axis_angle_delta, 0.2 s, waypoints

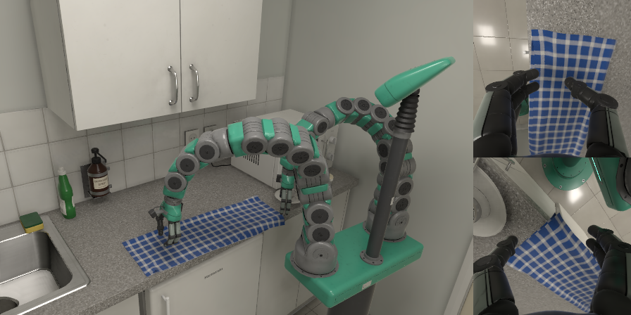R 302 178 71, 6 3 -100, -83 56 -4, 110, tips 0 -64 145, 12 63 146, -12 63 146. L 280 727 102, 10 17 -98, 99 12 12, 39, tips 0 28 145, 12 -28 147, -12 -28 147. Camera -706 1106 870, 76 -51 -40, -54 -84 5

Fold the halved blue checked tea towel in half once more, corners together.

right position: 0.1 0.1 0.5; rotation: 0.21 0.04 -0.98 16.9; gripper: 11.2; thumb: 0.0 -0.1 0.0; index: 0.0 0.1 0.0; middle: 0.0 0.1 0.0
left position: 2.9 -5.1 1.0; rotation: -0.73 0.36 -0.58 1.7; gripper: 4.0; thumb: 0.0 0.0 0.0; index: 0.0 -0.1 0.0; middle: 0.0 0.0 0.0
